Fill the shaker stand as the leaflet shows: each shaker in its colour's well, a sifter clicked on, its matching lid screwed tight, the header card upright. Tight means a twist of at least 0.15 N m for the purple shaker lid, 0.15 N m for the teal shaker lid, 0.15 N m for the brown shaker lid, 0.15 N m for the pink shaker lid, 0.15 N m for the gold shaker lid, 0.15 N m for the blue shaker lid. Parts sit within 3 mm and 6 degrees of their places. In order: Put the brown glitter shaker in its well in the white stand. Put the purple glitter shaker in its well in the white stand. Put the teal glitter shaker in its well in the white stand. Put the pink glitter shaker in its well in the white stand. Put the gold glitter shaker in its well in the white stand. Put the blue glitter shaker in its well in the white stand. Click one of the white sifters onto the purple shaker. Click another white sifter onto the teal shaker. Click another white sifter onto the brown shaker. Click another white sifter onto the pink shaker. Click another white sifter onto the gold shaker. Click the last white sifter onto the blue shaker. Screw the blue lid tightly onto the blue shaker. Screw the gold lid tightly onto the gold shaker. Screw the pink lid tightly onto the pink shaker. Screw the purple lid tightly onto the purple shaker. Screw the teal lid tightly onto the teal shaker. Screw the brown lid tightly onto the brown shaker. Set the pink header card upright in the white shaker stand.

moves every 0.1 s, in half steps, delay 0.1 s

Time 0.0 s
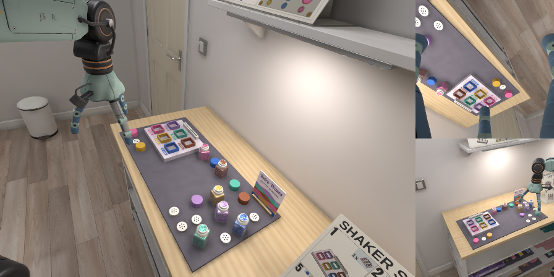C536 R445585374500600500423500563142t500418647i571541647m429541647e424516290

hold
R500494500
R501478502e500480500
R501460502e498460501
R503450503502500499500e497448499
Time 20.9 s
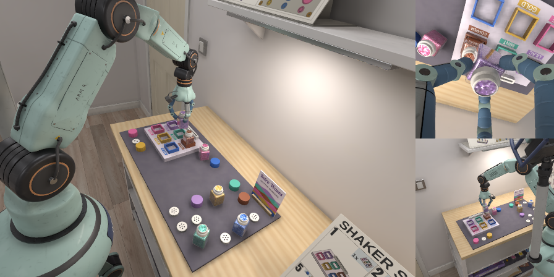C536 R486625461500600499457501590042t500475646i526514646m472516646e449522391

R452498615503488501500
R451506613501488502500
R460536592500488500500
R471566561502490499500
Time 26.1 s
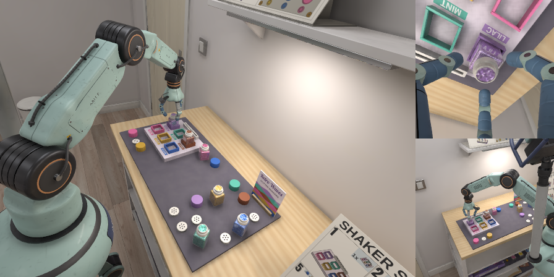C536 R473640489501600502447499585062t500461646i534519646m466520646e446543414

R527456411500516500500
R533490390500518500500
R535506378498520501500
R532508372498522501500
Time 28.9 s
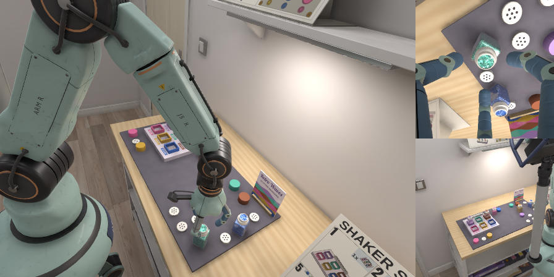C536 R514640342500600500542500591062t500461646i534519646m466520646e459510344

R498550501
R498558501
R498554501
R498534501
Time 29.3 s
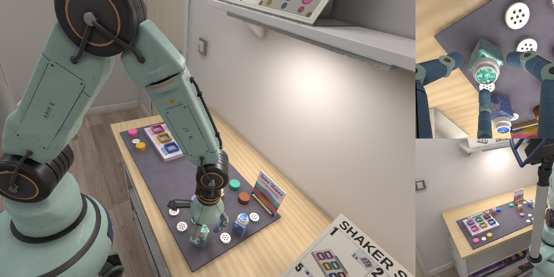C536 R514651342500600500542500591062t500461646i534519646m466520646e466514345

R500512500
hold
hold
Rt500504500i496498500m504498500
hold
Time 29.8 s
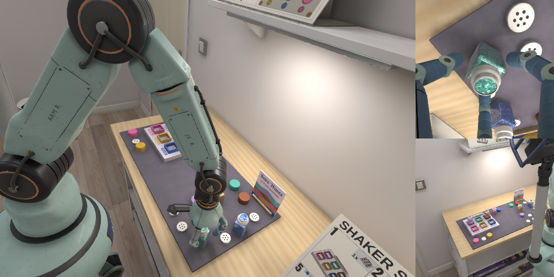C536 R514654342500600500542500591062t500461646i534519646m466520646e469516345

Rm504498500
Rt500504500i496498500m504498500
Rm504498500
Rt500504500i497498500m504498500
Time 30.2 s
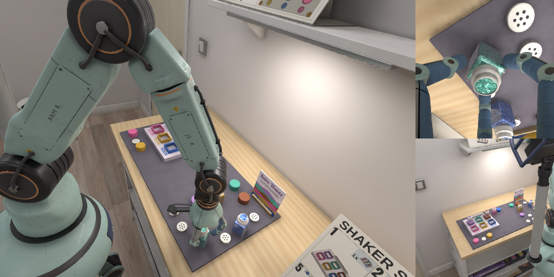C536 R514654342500600500542500591051t500467646i530517646m471517646e469516345

Rt500504500i501501500m504498500
Rm504498500
Rt500503500m499500500
Rt500503501
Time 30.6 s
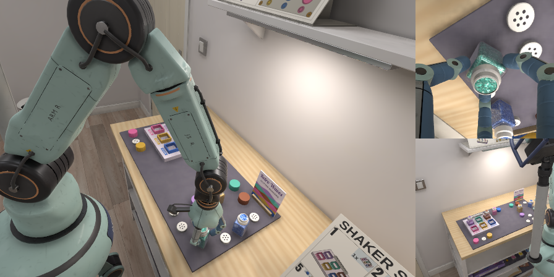C536 R514653342500600500542500591047t500471646i530517646m474515647e469516345

Rt500503501
Rt500501500
Rt500502499i496498500m505497499
Rt500505497i492495498m509495497
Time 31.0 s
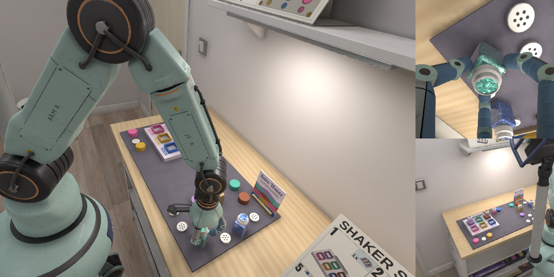C536 R513653342500600500542500591047t500473647i530517646m472516647e469516345

Ri492495498m509495497
Rt500506498i492496497m508496497
Ri492496498m508496498
hold
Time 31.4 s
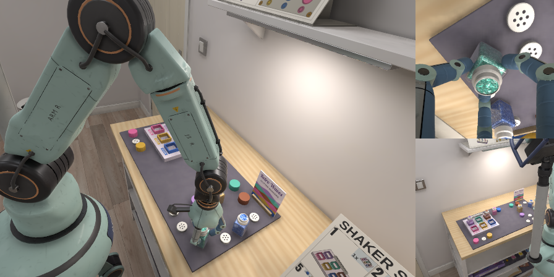C536 R514654342500600500542500591042t500474646i529516646m475514646e469516345

hold
R495476519500502500500
R490454545
R481456581500506500500
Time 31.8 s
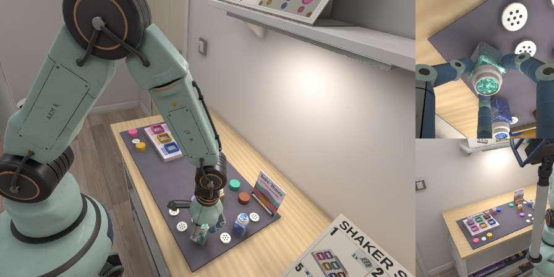C536 R513650345500600500543500590042t500475646i529516646m475514646e467515345

R475468609500510500500
R476472622500512500500
R477470624501512502500
R479472623503514501500
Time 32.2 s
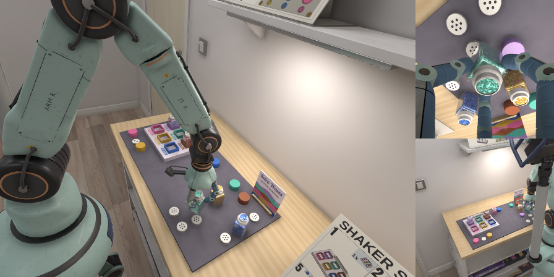C536 R508643369501600499550500587042t500475646i529516646m475514646e458511354

R479476623503514501500
R475476625503516501500
R473476625503516501500
R472476623503516501500
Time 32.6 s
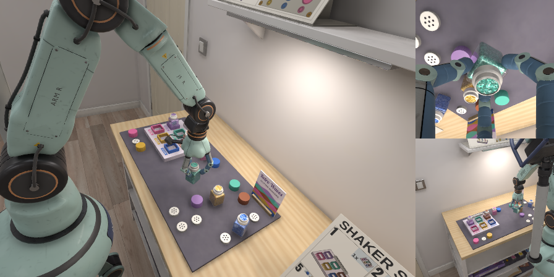C536 R503637395500600499559500581042t500475646i529516646m475514646e453510363

R472476623501516502500
R472474623502518499500
R473474625502518499500
R472474623503516501500
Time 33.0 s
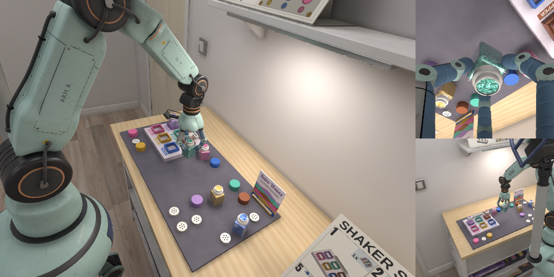C536 R496631422501600499569500572042t500475646i529516646m475514646e450512373

R472476623503516501500
R473476625503516501500
R473476625503514501500
R473476625501514502500
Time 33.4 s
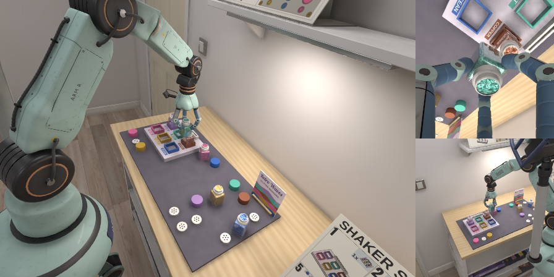C536 R490626449500600499577500564042t500475646i529516646m475514646e449518385

R475484618500514500500
R477526591502512499500
R480570558502510499500
R489584526503506501500
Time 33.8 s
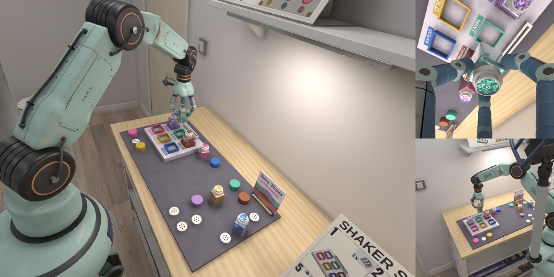C536 R485628471500600499583501556042t500475646i529516646m475514646e449528399

R497576508
R500544500502502499500
hold
R499502498t500504499i491496497m508496497
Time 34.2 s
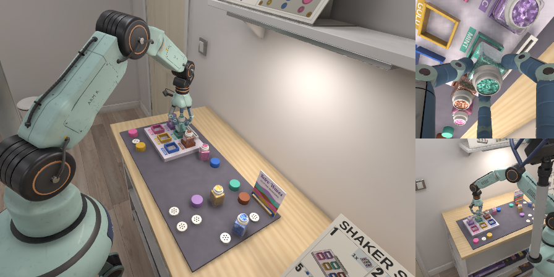C536 R484641473500600499584500554042t500475646i529516646m475514646e451535405

hold
R500500500502500499500
R498502496509498496500
R496506491515498494500
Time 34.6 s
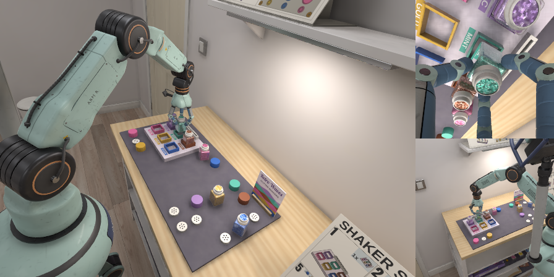C536 R484641473501600501584499554042t500475646i528516646m475514646e451535405

R497508488519498494500
R498508490516498496500
R499508492509500496500
R500508494
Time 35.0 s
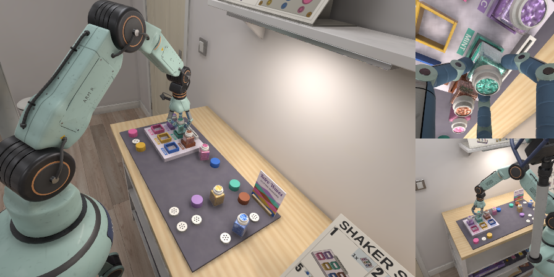C536 R483643471504599513583489554042t500475646i528516646m475514646e450530401

R499504492
R498504494
R499508498498500501500
R501512502494500502500
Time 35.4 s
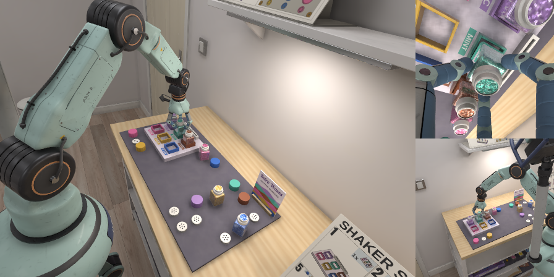C536 R483644470505599514583488554041t500475646i528516646m475514646e449529400

R502512506490500502500
R503510507488500503500
R502508506488500503500
R502508506490500502500
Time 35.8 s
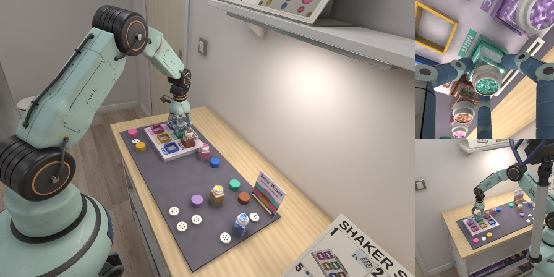C536 R483646471503600507584494555041t500475646i529515646m475514646e450533403

R502512504494500500500
R501510502496500502500
hold
hold
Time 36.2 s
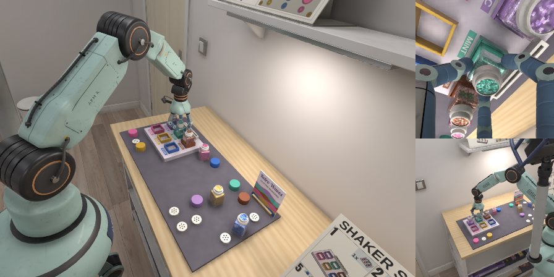C536 R484648472502600502583497555041t500475646i529515646m475514646e451536406

Rt500503499i492498498m507497498
R498502501t500501499i497499499m503499499
Rt500499500i501500500m499500500
Rt500497500i502501500m498501500
R500502500t500495500i504502500m496502500
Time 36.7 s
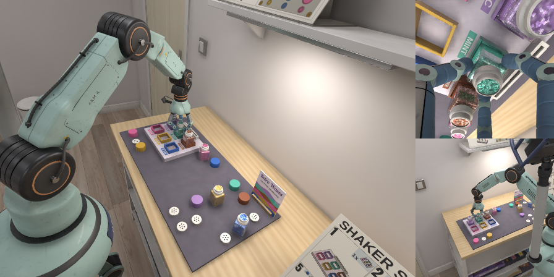C536 R483648472502600502584497555043t500475646i530516646m474514646e451537406

Rt500488500i508505500m492505500
Ri506504500
Rt500493501i501502501
R500498500t500497501
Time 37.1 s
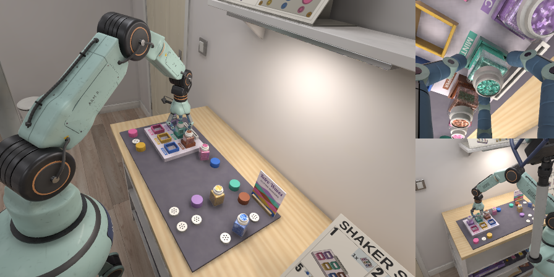C536 R483649472502600502584497555060t500464646i536520646m468518646e451537406

R501474502m500501500
R501442502i498499500
R517430484498506501500
R540436460498514501500
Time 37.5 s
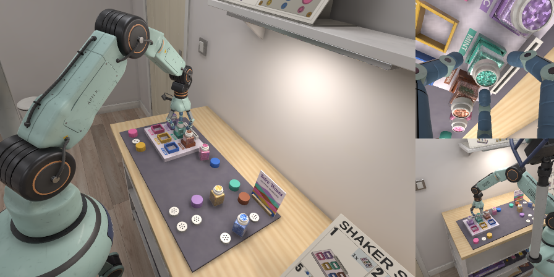C536 R484643472502600502584497555063t500461647i534520647m466520646e450534404

R562468436499522503500
R577504419499528503500
R583524408498530501500
R580528405496530502500
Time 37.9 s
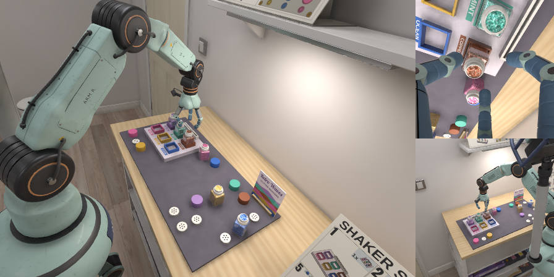C536 R496635460501600502591499541062t500461647i534519647m466520646e455528396

R567520416498524501500
R555514434498516501500
R534506462498508501500
R514502486
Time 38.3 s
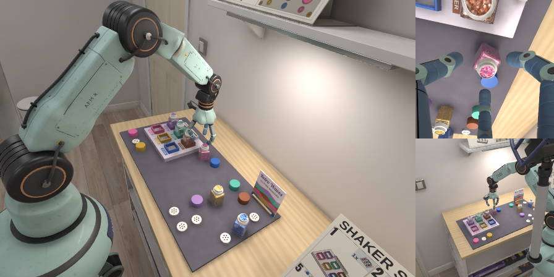C536 R511640442500600500597500525062t500461647i534519647m466520646e463528389

R501500497499500498500
R498500501
hold
hold
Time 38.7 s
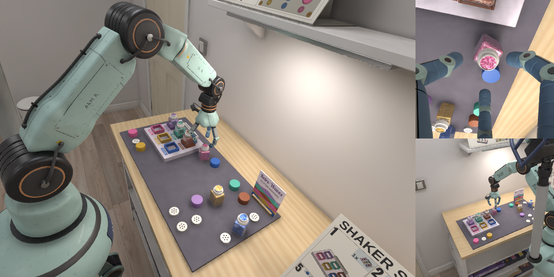C536 R513640440500600500597500523062t500461647i534519647m466520646e463528388

R503498503
R509494507
R509496505
hold
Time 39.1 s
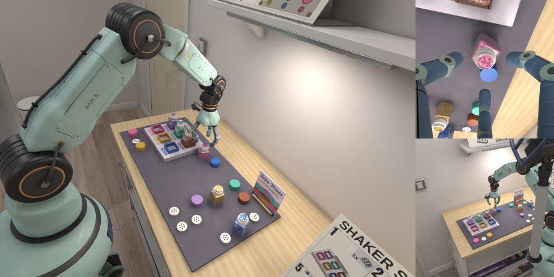C536 R514639441500600500597500523062t500461647i534519647m466520646e464529388

R500500500
hold
R500502500
R498524501
R498552501
R498564501
